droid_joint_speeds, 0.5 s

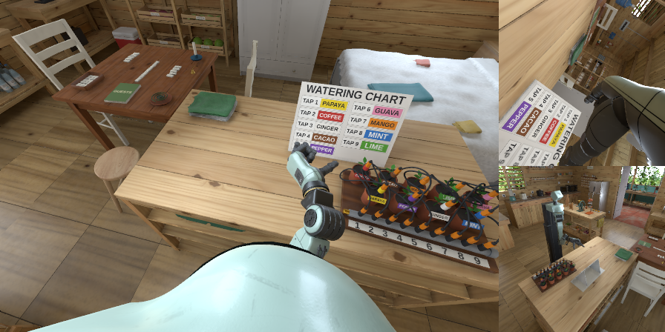R joints 23 -5 144 41 -65 -110, 567 -81 1030, 90 -41 -16, 41 91 0, 81, tips 20 -12 148, 19 123 149, 8 53 90, -13 48 79. Torso joints 550. Base. Camera 103 18 1522, 59 15 -79, 25 -97 0

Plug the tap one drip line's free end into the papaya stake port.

[-0.21, 0.01, -0.01, -0.07, 0.02, 0.04, 0.28, 0.000, 0.000, 0.000, 0.000, 0.000, 0.000, 0.000, 0.000, 0.000, 0.000, 0.000, 0.000, 0.000, 0.000, 0.000, 0.000]
